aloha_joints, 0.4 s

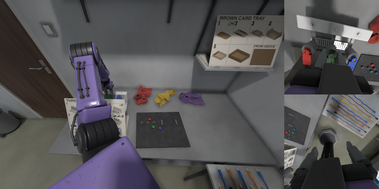R joints 168 33 40 112 -3 -98 75, 392 -162 493, 0 0 -100, 0 -100 0, 94. L joints 153 53 -56 81 10 -49 -4, 243 720 174, 0 0 -100, 78 -63 0, 35. Torso joints 826. Base. Head 53 45. Camera 98 65 784, 42 56 -71, 80 -60 0
[2.678, 0.924, -0.975, 1.412, 0.176, -0.850, -0.075, 0.37, 2.929, 0.580, 0.700, 1.959, -0.059, -1.717, 1.318, 1.00, 0.826, 0.000, 0.000, 0.000, 0.928, 0.791]

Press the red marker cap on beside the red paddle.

[2.680, 0.840, -0.978, 1.455, 0.225, -0.867, 0.024, 0.37, 2.929, 0.583, 0.699, 1.960, -0.060, -1.717, 1.317, 1.00, 0.826, 0.000, 0.000, 0.000, 0.927, 0.791]
